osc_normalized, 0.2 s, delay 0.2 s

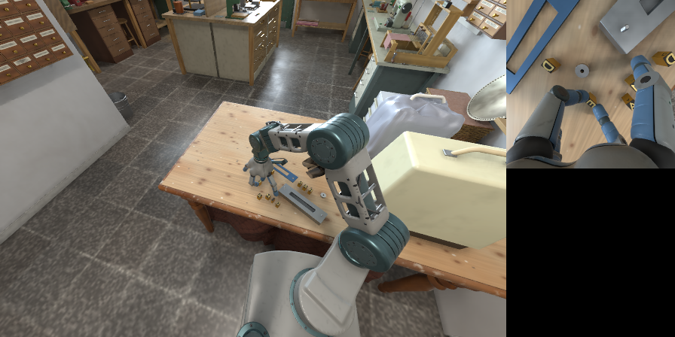R 479 222 31, 0 0 -100, -82 57 0, 18, tips 0 -17 157, 98 0 155, 0 19 157, -98 0 156. Camera 14 176 725, 60 10 -79, 17 -99 0

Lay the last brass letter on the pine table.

[-0.005, -0.057, 0.241, 0.000, 0.000, 0.000, 0.54, 0.000, -0.056, 0.000, 0.051, 0.000, -0.038, 0.000, 0.054, 0.000, -0.036, 0.000, -0.025]
